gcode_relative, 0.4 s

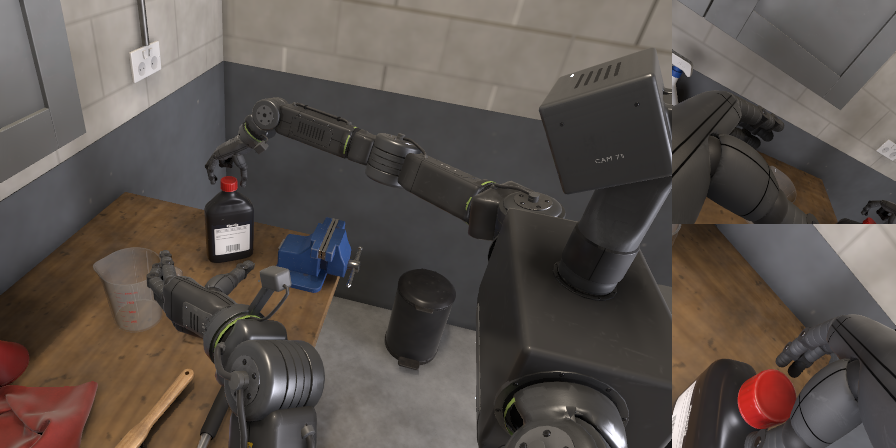R 688 -454 224, 0 0 -100, 99 16 0, 56, tips 13 5 104, 20 73 106, 5 73 105, -8 34 55, -18 33 50. L 486 64 434, 24 -95 -19, -97 -24 -1, 81, tips 13 10 103, 18 -89 104, 3 -89 105, -11 -90 102, -24 -88 86. Camera 270 478 823, 13 -81 -57, -97 -23 11

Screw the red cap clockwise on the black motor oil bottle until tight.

T1 G91 G1 X-0.7 Y1.3 Z1.9 A0.0 B0.0 C0.0 S52.6
T1 M100 (thumb) 0.0 3.3 -0.3
T1 M100 (index) 0.0 -2.0 0.0
T1 M100 (middle) 0.0 -1.3 0.0
T2 G91 G1 X-0.2 Y0.4 Z0.0
